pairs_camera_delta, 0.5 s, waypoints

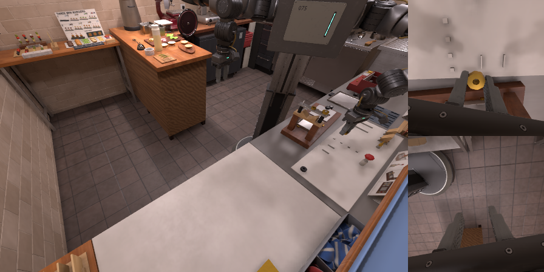R 89 -286 846, 0 71 71, -72 49 -49, 42. L 722 -22 870, -1 71 70, -93 25 -26, 27. Base. Camera 1580, 0 -70 -71

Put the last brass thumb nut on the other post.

R: position x=-1 y=+0 z=+0 rotation rx=+0.0 ry=+0.0 rz=+0.0 | L: position x=-105 y=-141 z=-24 rotation rx=+0.5 ry=-23.0 rz=-22.9 grip=-27 | base forward=+0 left=+0 turn_left=+0.0
